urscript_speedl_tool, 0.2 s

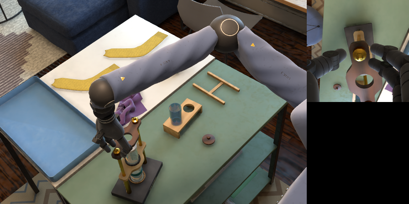R -279 1238 913, 0 100 0, -80 0 60, 42, tips 0 -33 177, 15 32 178, -15 31 178. Camera 1576, -8 73 67, 99 11 0

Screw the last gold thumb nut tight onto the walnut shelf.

speedl(in_tool([0.002, 0.001, -0.031, 0.04, 0.01, -0.13]), a=5)
rq_move(186)
set_thumb([0.000, 0.000, 0.000])
set_index([0.000, 0.000, 0.000])
set_middle([0.000, 0.000, 0.000])
